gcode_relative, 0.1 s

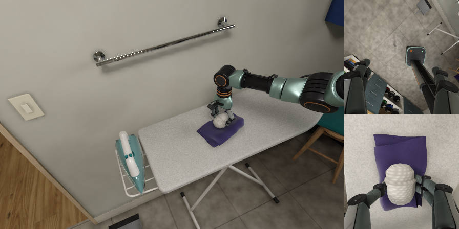R 476 -529 946, 0 0 -100, 86 -52 0, 47, tips 0 -34 146, 12 30 147, -12 31 147. L 314 325 1340, 0 0 -100, 0 -100 0, 126, tips 0 75 145, 12 -74 147, -12 -74 147. Camera 352 158 1635, 36 -64 -68, -92 -39 -11

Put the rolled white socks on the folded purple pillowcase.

T1 G91 G1 X0.1 Y-0.2 Z-7.0 A0.1 B0.1 C0.0 S34.0
T2 G91 G1 X0.3 Y0.2 Z-0.1
